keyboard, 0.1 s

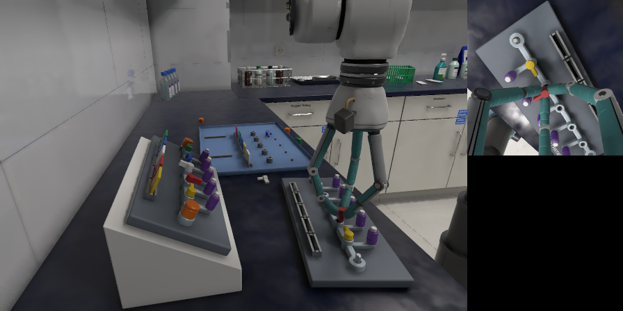R 174 265 404, -1 100 0, -46 0 89, 8, tips 0 -11 199, 10 5 199, -9 5 198. Base. Camera 326, -1 38 92, 100 2 0

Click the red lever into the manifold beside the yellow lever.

> f2 x8 thumb 0 2 0 index -3 -2 -1 middle 3 -2 -1
